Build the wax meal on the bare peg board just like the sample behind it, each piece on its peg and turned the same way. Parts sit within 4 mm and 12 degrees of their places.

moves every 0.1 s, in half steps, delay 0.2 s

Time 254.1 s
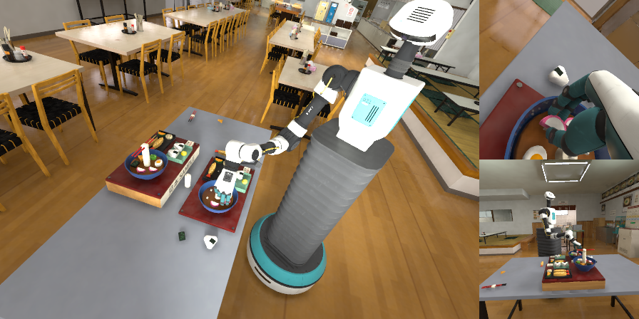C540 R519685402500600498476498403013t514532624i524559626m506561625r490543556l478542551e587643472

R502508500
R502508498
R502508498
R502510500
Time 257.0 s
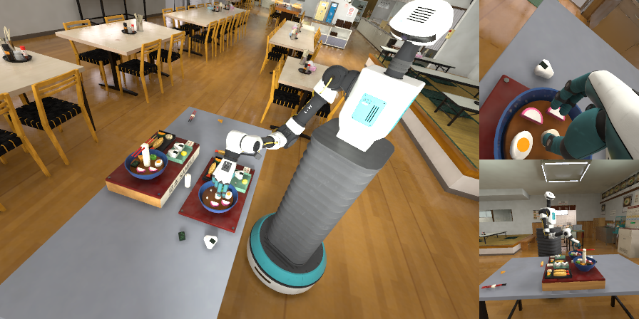C540 R515677409500600498464498407037t515521625i524574626m506573626r490540566l479539559e584643479

R474500543502522500500
R480500533502518502500
R487500525500514502500
R493500516500508500500
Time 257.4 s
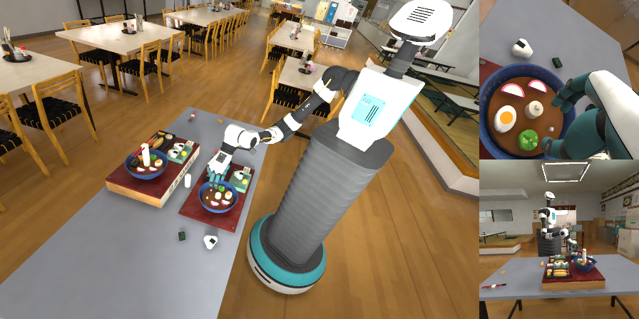C540 R508677420500600498447499415042t515518625i524576626m506575626r490540566l479539559e582642488

hold
R500498500
hold
hold
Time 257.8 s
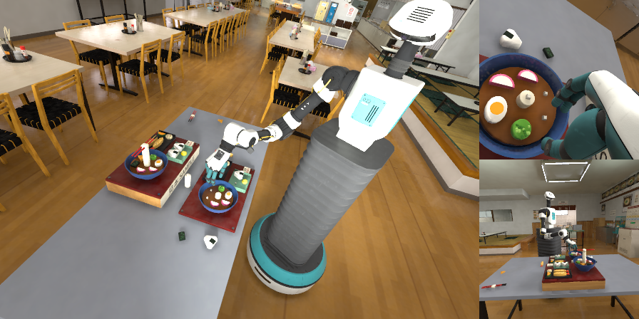C540 R506677424500600498442499419042t515518625i524576626m506575626r490540566l479539559e582641491

hold
B499497493
B496491480
B493483464
B491477451
